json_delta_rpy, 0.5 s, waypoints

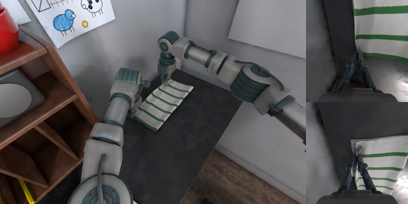R 741 -267 849, 10 2 -99, -98 -17 -10, 2. L 693 -26 853, 22 4 -98, -96 -16 -22, 2. Camera 320 113 1358, 54 -37 -76, -64 -77 -8

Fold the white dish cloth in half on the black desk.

{"right": {"position": {"x": -6.2, "y": -2.6, "z": 10.0}, "rotation": {"roll": 0.1, "pitch": 0.0, "yaw": 0.0}, "grip": 0.04}, "left": {"position": {"x": -6.7, "y": 0.9, "z": 7.2}, "rotation": {"roll": -0.6, "pitch": 1.3, "yaw": 0.0}, "grip": 0.03}}
